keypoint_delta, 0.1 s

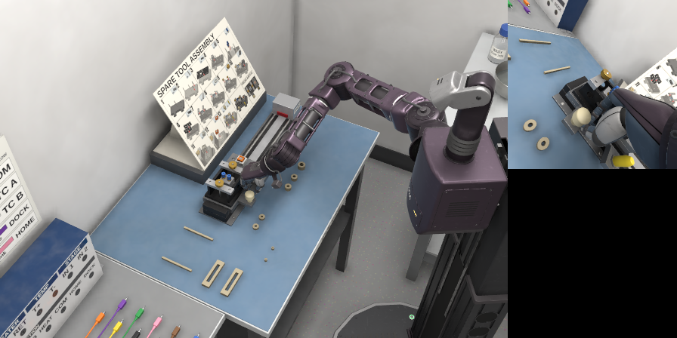R -28 1457 1187, 0 100 1, -97 0 25, 0, tips 17 31 102, 14 47 103, 5 38 53, -8 36 47, -18 35 43. Base. Camera 2391, -1 75 66, 100 2 0

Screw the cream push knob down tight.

R499498494499499498500499500t500525488i505477489m500500500r500500500l500500500
